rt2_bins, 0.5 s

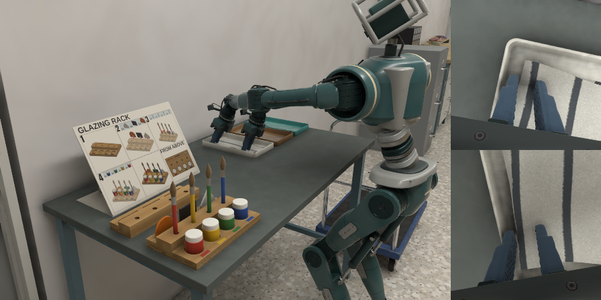R 520 193 31, 28 15 -95, 19 -98 -10, 24. L 690 221 30, 40 16 -90, 18 -98 -9, 20. Base. Camera -578 1359 614, 68 -65 -35, -69 -72 -1

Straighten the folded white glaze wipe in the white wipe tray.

0 129 125 120 128 128 128 208 128 127 121 127 128 128 209 128 128 128
